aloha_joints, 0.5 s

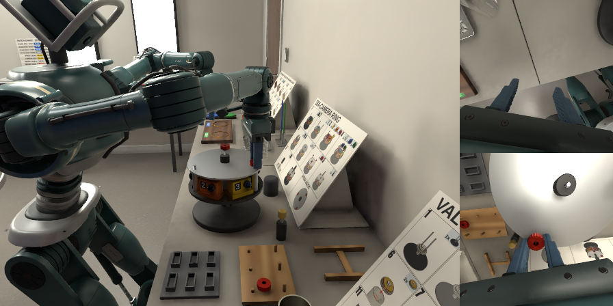R joints 103 16 -98 81 -77 87 -123, 497 -38 184, 0 0 -100, -12 99 0, 27. L joints 134 76 -125 124 -77 92 14, 349 330 197, 0 0 -100, -51 -86 0, 62. Torso joints 410. Base. Camera 424 -774 505, 1 93 -37, 100 -2 -2
[2.346, 1.333, -2.174, 2.158, -1.344, 1.606, 0.244, 0.57, 1.798, 0.287, -1.717, 1.416, -1.342, 1.525, -2.152, 0.24, 0.410, 0.000, 0.000, 0.000]

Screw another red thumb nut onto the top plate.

[2.346, 1.332, -2.174, 2.157, -1.343, 1.606, 0.243, 0.57, 1.852, 0.286, -1.799, 1.430, -1.283, 1.466, -1.024, 0.16, 0.410, 0.000, 0.000, 0.000]
